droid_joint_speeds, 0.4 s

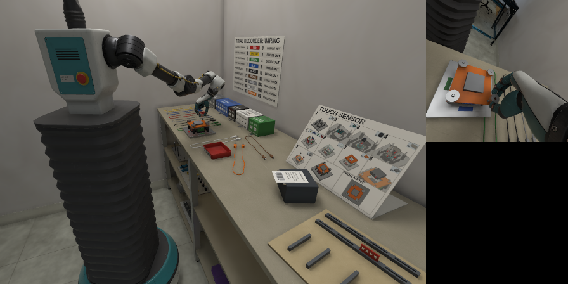R joints 49 28 44 54 -109 -106, 498 -400 100, 0 0 -100, -7 100 0, 17, tips 15 30 124, 23 62 125, 7 64 125, -10 42 56, -22 42 51. Torso joints 458. Base. Camera -902 -565 534, 91 6 -41, 6 -100 -1

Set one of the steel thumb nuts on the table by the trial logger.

[-0.18, 0.23, 0.22, 0.30, 0.20, 0.46, 0.97, 0.000, 0.000, 0.000, 0.000, 0.000, 0.000, 0.000, 0.000, 0.000, 0.000, 0.000, 0.000, 0.000, 0.000, 0.000, 0.000, 0.000, 0.000, 0.000]
